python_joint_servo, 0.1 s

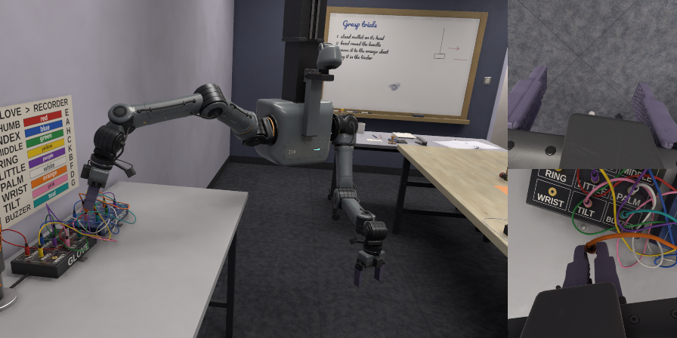R joints 132 43 97 62 46 36 -119, 224 -897 973, -4 -33 -94, -99 13 0, 10. L joints 16 -6 -24 80 7 -97 19, 489 49 614, 0 0 -100, 0 -100 0, 94. Torso joints 283. Base. Camera 1416 -1002 1436, -83 47 -29, 48 88 5
right.servo_j([2.299, 0.758, 1.698, 1.076, 0.807, 0.632, -2.072])
right.gripper.move(0.010)
left.servo_j([0.274, -0.112, -0.428, 1.395, 0.115, -1.691, 0.327])
left.gripper.move(0.094)
torso.move(0.283)
base.move(0.000, 0.000, 0.000)

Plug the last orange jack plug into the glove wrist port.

right.servo_j([2.173, 0.846, 1.789, 0.890, 0.711, 0.588, -2.036])
right.gripper.move(0.000)
